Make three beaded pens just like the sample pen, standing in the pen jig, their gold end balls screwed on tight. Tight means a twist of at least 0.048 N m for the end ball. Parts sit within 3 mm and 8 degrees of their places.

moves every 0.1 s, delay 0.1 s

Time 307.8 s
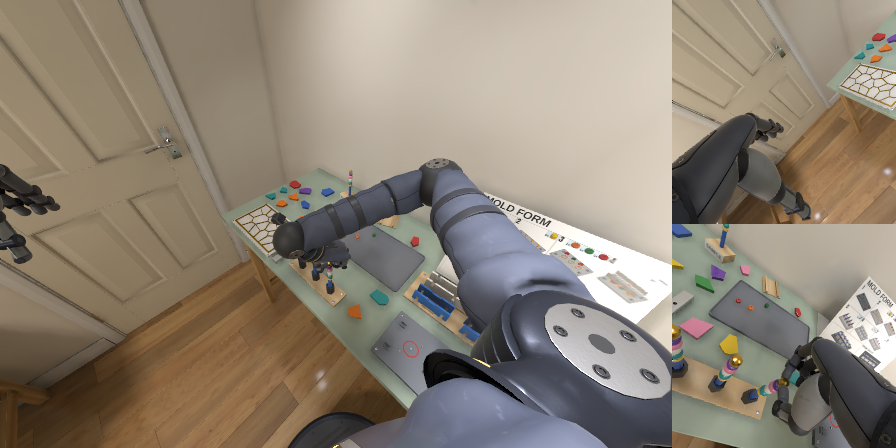C543 R500630346500600501579500561003t517534606i519558608m506544565r490542558l479541552e554562346 L393557311500600500551500414096t515512623i521394624m504394625r487393622l472396602e378566241 E469544

R501500500
hold
hold
Rt501502499i500497498
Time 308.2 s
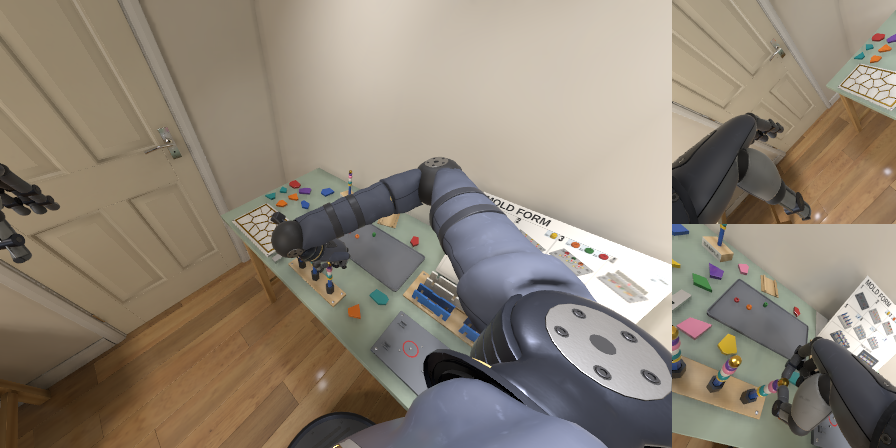C543 R500630346500600500579500561003t517534606i519558608m506544565r490542558l479541552e554562346 L393557311500600500551500414096t515512623i521394624m504394625r487393622l472396602e378566241 E469544

R500499500t500501500i500499500e497495500
R500500500t500499500i500501500e498491501
R500501500500497500500t500498500i500502500e499490501
R500501500500479500500t500496501i500503499e508491500
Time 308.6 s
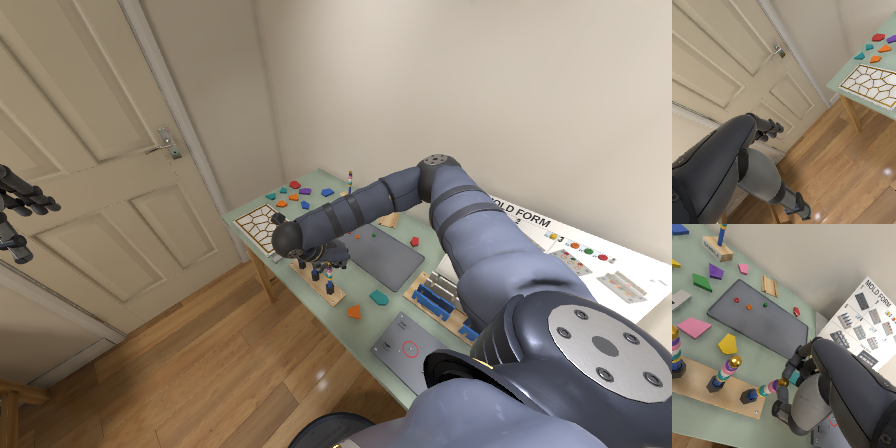C543 R500631346500600500578500562005t517533606i519559608m506544565r490542558l479541552e553559347 L393558311500600500551500414096t515512623i521394624m504394625r487393622l472396602e378566241 E469544

R501501501500459500500t500495501i500504500
R502500501500449500500t500495500i499506500m500499504r500500502l500498502e533485497
R501499501500447501500t500498499m500500506l501498503
R500499501500447501500m500499507r501497504l501498503
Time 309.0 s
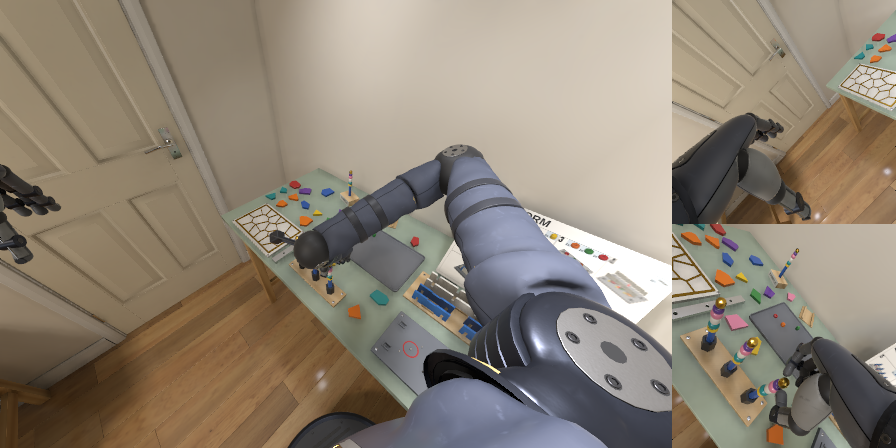C543 R500631346500600500522500598013t517527606i518565608m506544568r490542559l479540554e566554345 L393558311500600500551500414096t515512623i521394624m504394625r487393622l472396602e378566241 E469544

R500500501500447501500m500500505r500498504l500499505
R500500501500447501500m500500503
R500499500500448501500m500500502r500500502e547493478
R499499500500450501500r500500502
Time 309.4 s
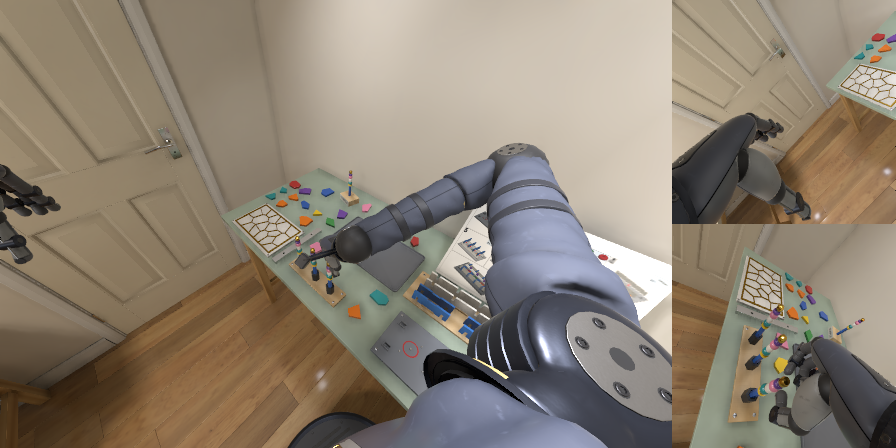C543 R500631346500600500447501585013t517527606i518566608m506543574r490540564l478539559e587551337 L393557311500600500551500414096t515512623i521394624m504394625r487393622l472396602e378566241 E469543

R499499501500453501500r500500502l501500501e525487485
R499499502500462501500
R499499502500473501500
R499500501499479501500
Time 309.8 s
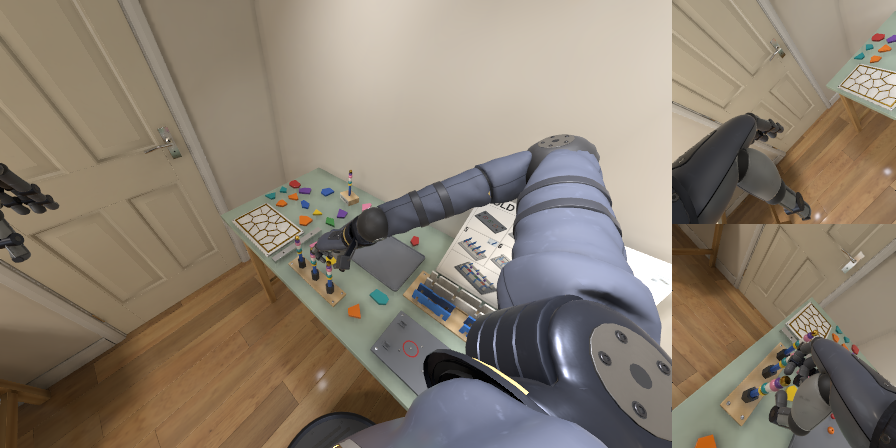C543 R500630346500600500410500543013t517527606i518566608m506543574r490540566l479539559e593545334 L393557311500600500551500414096t515512623i521394624m504394625r487393622l472396602e378566241 E469544

R499500500499480500500e491479503
R500499500500481500500
R500499501501481500500e490486503
R499500501501481500500e498502502
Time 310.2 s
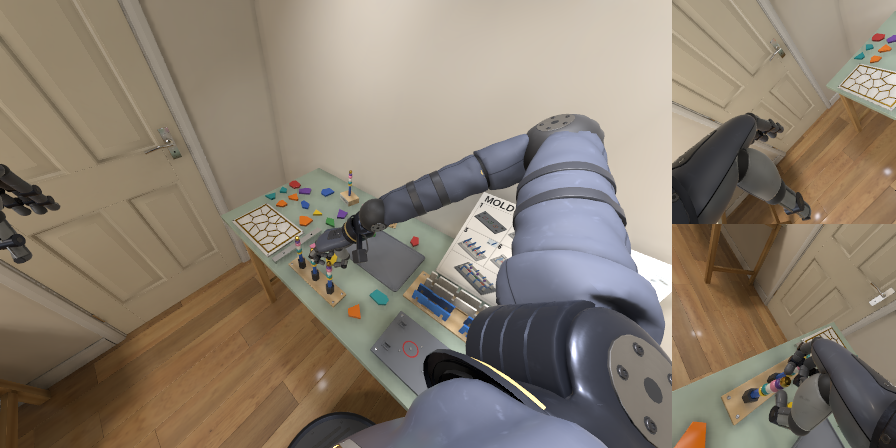C543 R500631347500600500401500515013t517527606i518566608m506543574r490540566l479539559e589538335 L393558311500600500551500414096t515512623i521394624m504394625r487393622l472396602e378566241 E469544

R499501500500481500500
R500501500499481500500e508523500
R500500500499481500500
R500499499500480500500e503523501
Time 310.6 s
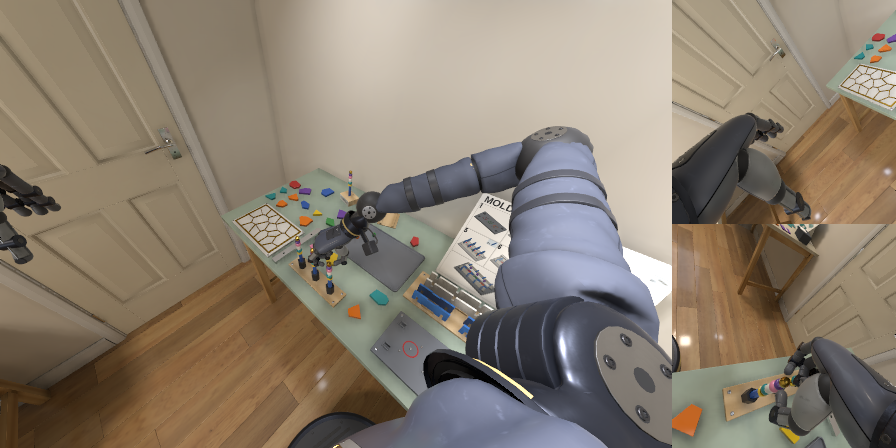C543 R499631347500600499401500484013t517527606i518566608m506543574r490540566l479539559e590546335 L393558311500600500551500414096t515512623i521394624m504394625r487393622l472396602e378566240 E469544

R499499499501470500500e497527504
R500501499500458500500
R499500499499450500500
R498499500499448501500
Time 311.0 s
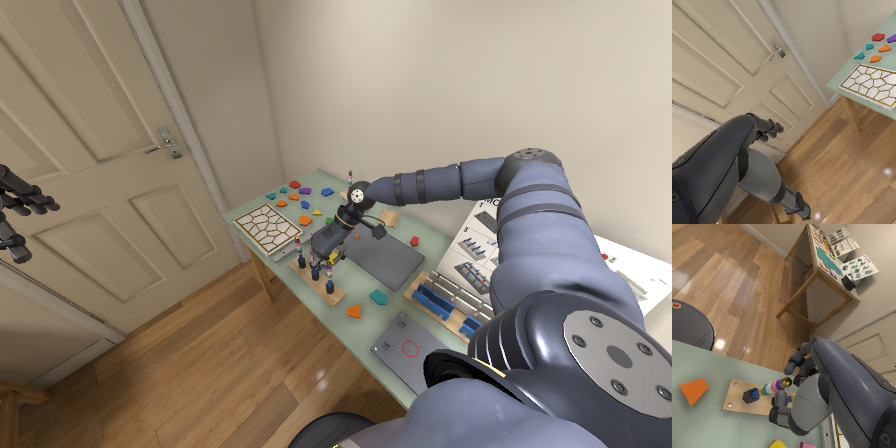C543 R499631346500600500423500436013t517527606i518566608m506543574r490540566l479539559e584555339 L393557311500600500551500414096t515512623i521394624m504394625r487393622l472396602e378566241 E469544

R498500499500447500500e457504516
R499500498501447500500
R500500499501447500500
R501501499500447499500e454497509
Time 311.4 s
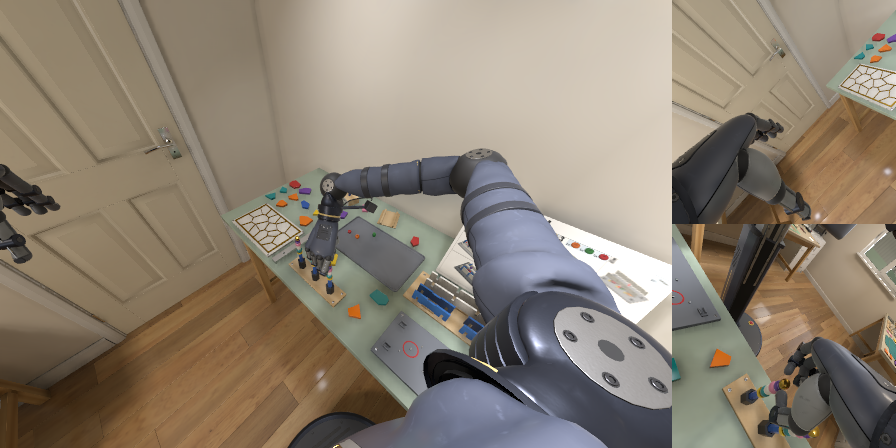C543 R499631346499600499490499400013t517527606i518566608m506543574r490540566l479539559e566557345 L393558311500600500551500414096t515512623i521394624m504394625r487393622l472396602e378566241 E469544

R501500500501447499500
R500499500502447499500e462490504
R501500500502447499500
R502500500501448499500e472489500
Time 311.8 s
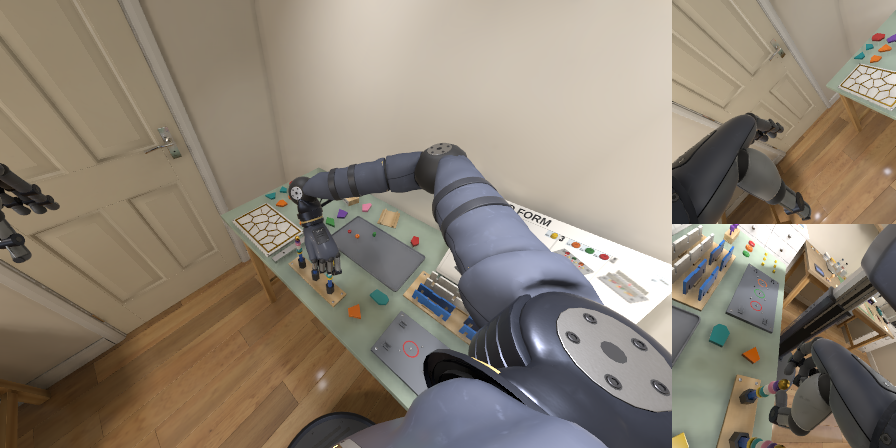C543 R499631345499600499563500422013t517527606i518566608m506543574r490540566l479539559e551555347 L394558311500600500551500414096t515512623i521394624m504394625r487393622l472396602e378566240 E469543

R502500500501463499500
R500499501501483499500
hold
hold
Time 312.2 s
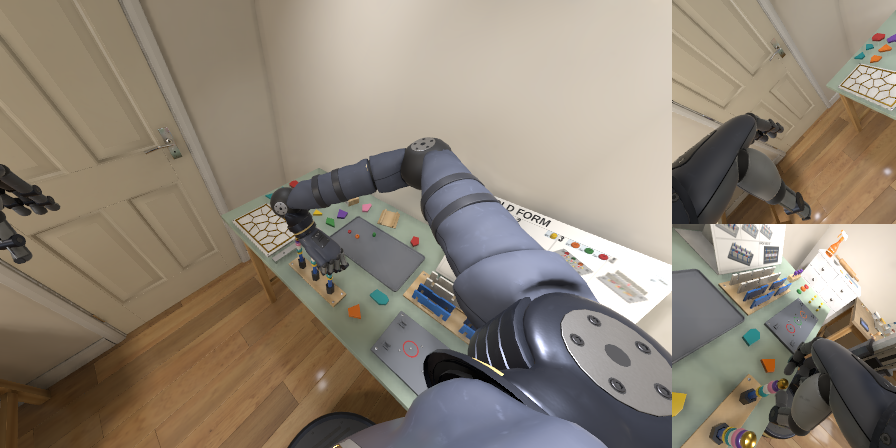C543 R499631345501600499585499448013t517527606i518566608m506543574r490540566l479539559e546552347 L393558311500600500551500414096t515512623i521394624m504394625r487393622l472396602e378566241 E469544

hold
R500500500
Rt500505500i500495499
hold
Ri500495500
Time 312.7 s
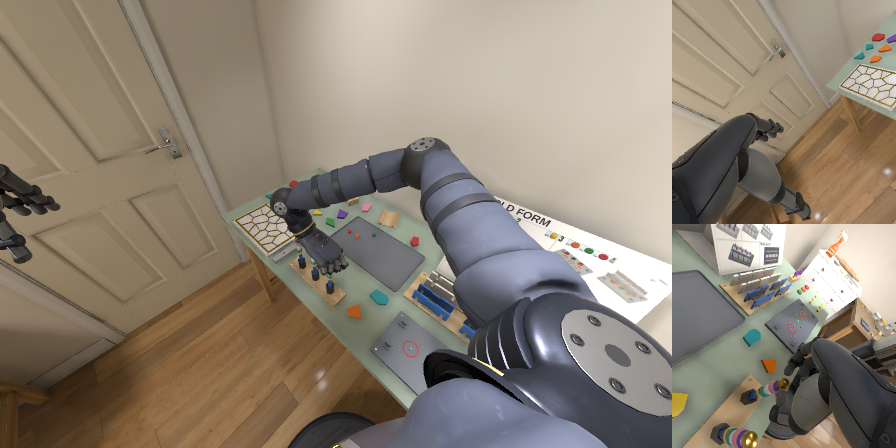C543 R499631345501600500585499448008t517531606i518563608m506543574r490540566l479539559e546552347 L393558311500600500551500414096t515512623i521394624m504394625r487393622l472396602e378566241 E469544

Rt500502500i500495500
Ri500495500
Rt500502500i501495500
Rt500499499i500499499
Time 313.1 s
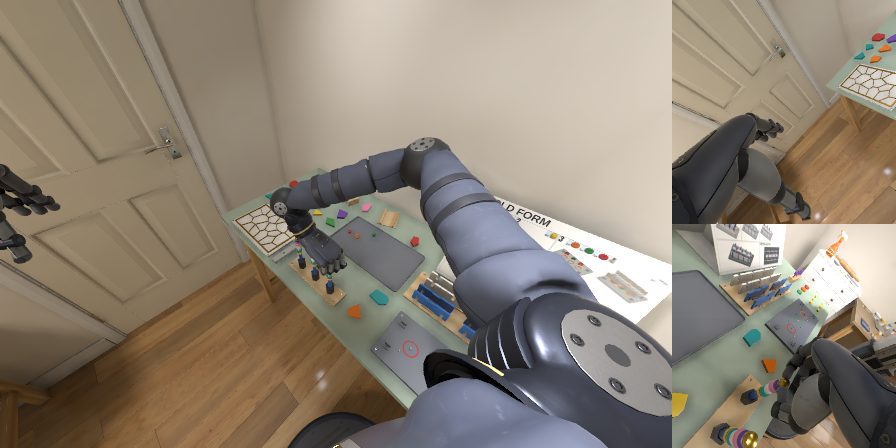C543 R499631345501600500585499448004t517532607i518558608m506543574r490540566l479539559e546552347 L393558311500600500551500414096t515512623i521394624m504394625r487393622l472396602e378566241 E469544

Rt501502498i501498498m500500497r500501498l500501498
R500500500500507500500r500500497l500500497
R500500500500526500500t500504499i500496499m500500497r500500497l501500497
R500500500500544500500i500496499m500500497r500500497l501500497e520506501
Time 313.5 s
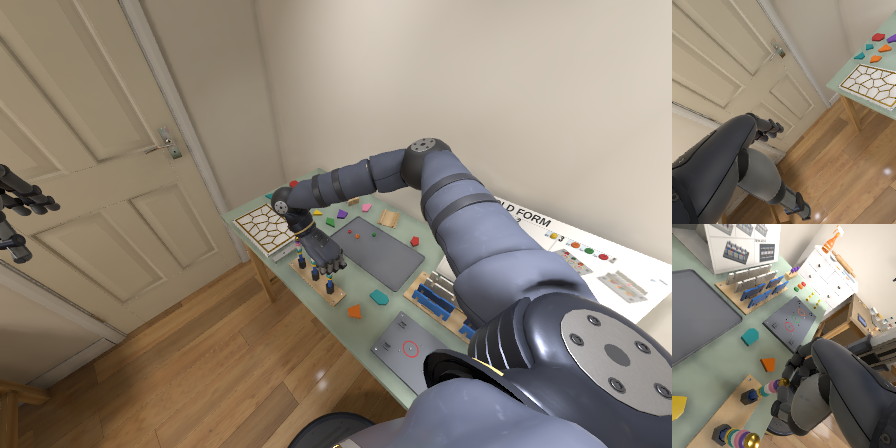C543 R499631345501600500576499434003t518533606i519558608m506543571r490540563l479539557e548554347 L394558311500600500551500414096t515512623i521394624m504394625r487393622l472396602e378566241 E469544

R500500501500551500500m500500497r500500497
R500500501500552501500m500500497r500500497l500500498e532503499
R500501501500553501500m500500497r500501498l500501498
R500500501500553500500e542501494
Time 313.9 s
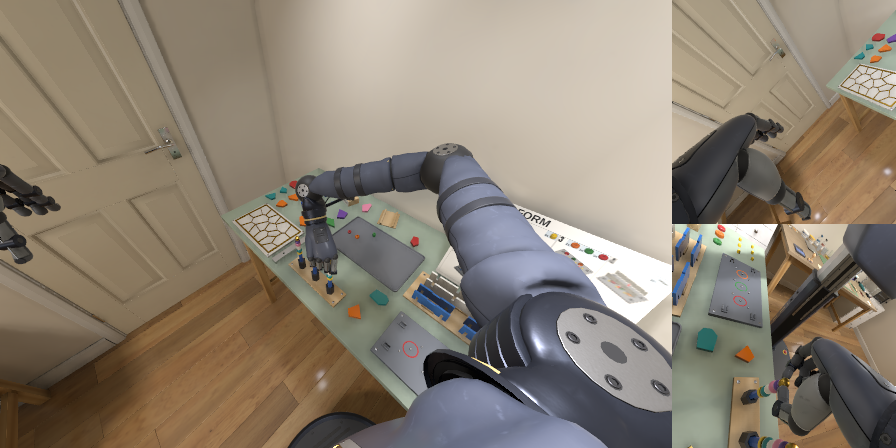C543 R499631346500600500509500400003t517534606i518558608m506543567r490540559l479540554e561555346 L393558311500600500551500414096t515512623i521394624m504394625r487393622l472396602e378566241 E469544

R500500501500553500500t501503499m500501498r500501499l500501499
R500500501500553501500e547497488
R501500501500553501500i501496498m500501498r499501499l500501499
R502500501500552501500
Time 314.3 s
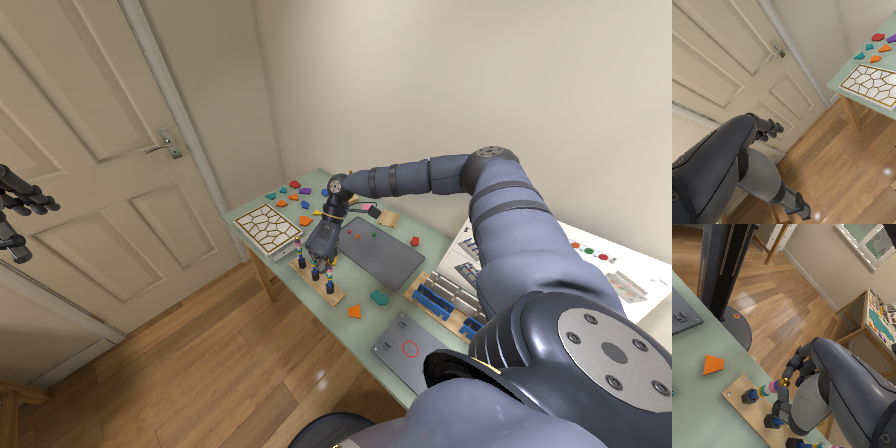C543 R499631346501600499436500423003t517533606i518558608m506544565r490541558l479541553e579555341 L393558311500600500551500414096t515512623i521394624m504394625r487393622l472396602e378566241 E469544

R501500500500548501500e537492483 Le500499500
R501500500501545500500
R501500500501539500500
R501500500501531501500
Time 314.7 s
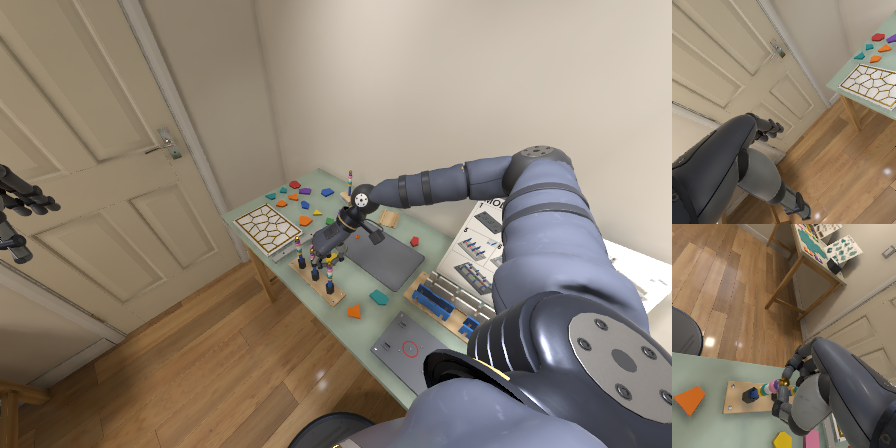C543 R499631347501600500401501484003t517533606i519558608m506545564r490542558l478541552e591551335 L393558311500600500551500414096t515512623i521394624m504394625r487393622l472396602e378566241 E469544

R501500500500527501500
R500500499500527500500e509496495
R500500499500528500500e509507495
R500500499500528500500e510516495
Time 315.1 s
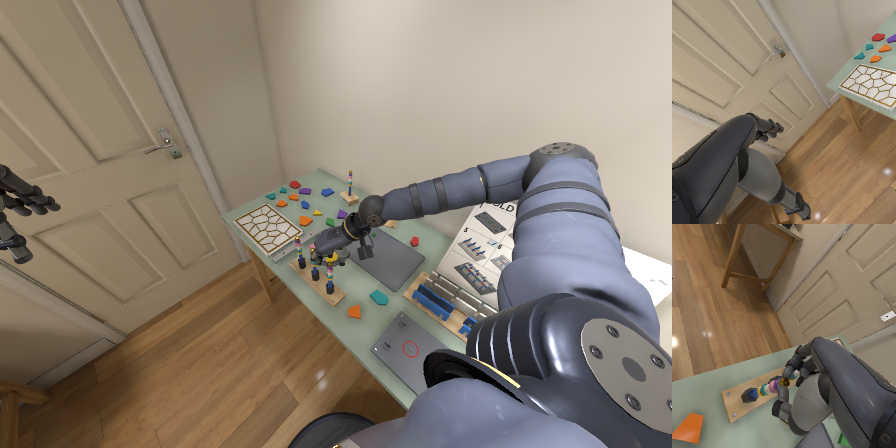C543 R499631346500600500402500519003t517533606i519558608m506545564r490542558l478541552e595550333 L393558311500600500551500414096t515512623i521394624m504394625r487393622l472396602e378566240 E469544

R501500500500528500500
R501500500500531500500
R501500500500536500500
R500500500501540500500
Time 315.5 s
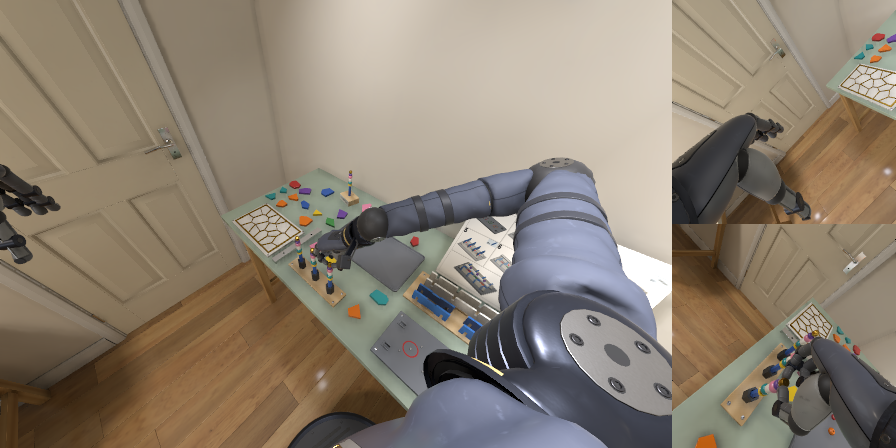C543 R500631346500600499426501567003t517533606i519558608m506545564r490542558l478541552e596556332 L393558311500600500551500414096t515512623i521394624m504394625r487393622l472396602e378566240 E469544

R500500500501545500500
R500500500500550500500e462511520
R500501499500553500500
R500501499501553499500e447512521
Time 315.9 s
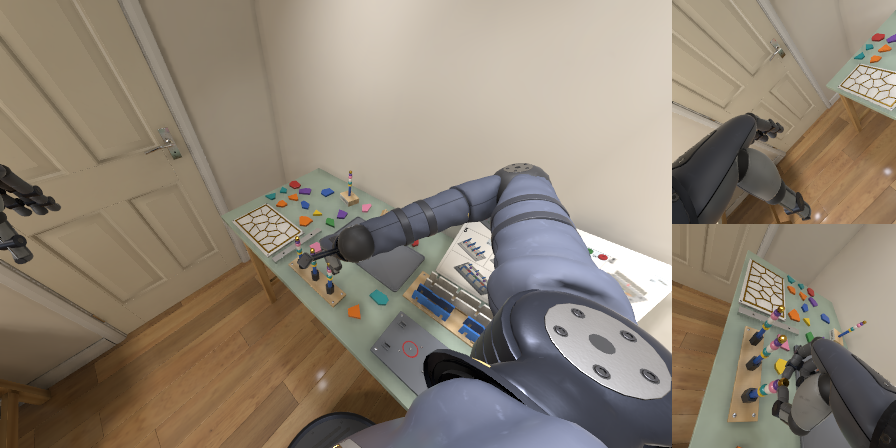C543 R500631346498600500490500599003t517534606i519558608m506545564r490542558l478541552e582562339 L393558311500600500551500414096t515512623i521394624m504394625r487393622l472396602e378566240 E469544

R500500498500553499500
R500500498500553499500e451512512
R500501498499553499500e452498510
R499500498499552498500e452484508
